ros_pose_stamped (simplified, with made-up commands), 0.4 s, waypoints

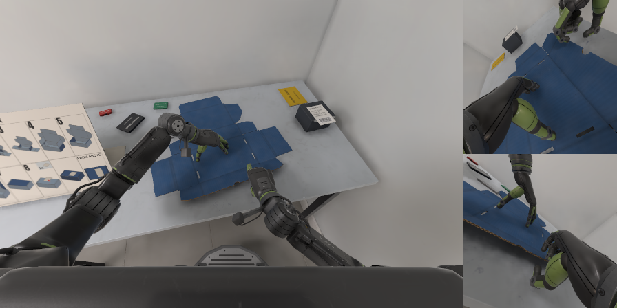R 379 -69 837, 41 9 -91, 89 20 41, 21, tips 17 22 106, 17 72 107, 6 44 75, -9 40 66, -21 39 59. L 498 77 829, -1 0 -100, -33 94 0, 96, tips 15 12 123, 21 -106 124, 4 -106 126, -13 -107 122, -28 -105 102. Base. Head 0 55. Camera 95 0 1418, 57 0 -82, 0 -100 0
right_pose: {position: {x: 0.3794, y: -0.0692, z: 0.8367}, orientation: {x: 0.612, y: 0.762, z: 0.165, w: 0.133}}
right_gripper: {position: 0.0211}
right_thumb: {thumb_x: 0.0165, thumb_y: 0.0217, thumb_z: 0.1060}
right_index: {index_x: 0.0167, index_y: 0.0720, index_z: 0.1071}
right_middle: {middle_x: 0.0061, middle_y: 0.0436, middle_z: 0.0747}
right_ring: {ring_x: -0.0095, ring_y: 0.0402, ring_z: 0.0658}
right_little: {little_x: -0.0212, little_y: 0.0385, little_z: 0.0594}
left_pose: {position: {x: 0.4985, y: 0.0771, z: 0.8288}, orientation: {x: 0.168, y: -0.986, z: 0.002, w: 0.004}}
left_gripper: {position: 0.0960}
left_thumb: {thumb_x: 0.0152, thumb_y: 0.0117, thumb_z: 0.1229}
left_index: {index_x: 0.0209, index_y: -0.1057, index_z: 0.1242}
left_middle: {middle_x: 0.0038, middle_y: -0.1061, middle_z: 0.1258}
left_ring: {ring_x: -0.0126, ring_y: -0.1065, ring_z: 0.1218}
left_little: {little_x: -0.0280, little_y: -0.1046, little_z: 0.1020}
base: {forward: 0.0000, left: 0.0000, turn_left: 0.000}
head: {pan: 0.000, tilt: 0.961}

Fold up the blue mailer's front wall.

right_pose: {position: {x: 0.3988, y: -0.0766, z: 0.8243}, orientation: {x: 0.588, y: 0.779, z: 0.174, w: 0.130}}
right_gripper: {position: 0.0213}
right_thumb: {thumb_x: 0.0165, thumb_y: 0.0223, thumb_z: 0.1061}
right_little: {little_x: -0.0210, little_y: 0.0384, little_z: 0.0593}
left_pose: {position: {x: 0.5157, y: 0.0837, z: 0.8199}, orientation: {x: 0.215, y: -0.977, z: 0.002, w: 0.000}}
left_thumb: {thumb_x: 0.0152, thumb_y: 0.0111, thumb_z: 0.1232}
left_index: {index_x: 0.0210, index_y: -0.1056, index_z: 0.1242}
left_middle: {middle_x: 0.0043, middle_y: -0.1062, middle_z: 0.1257}
left_ring: {ring_x: -0.0125, ring_y: -0.1065, ring_z: 0.1218}
left_little: {little_x: -0.0283, little_y: -0.1051, little_z: 0.1021}
base: {forward: -0.0001, left: 0.0001, turn_left: 0.000}
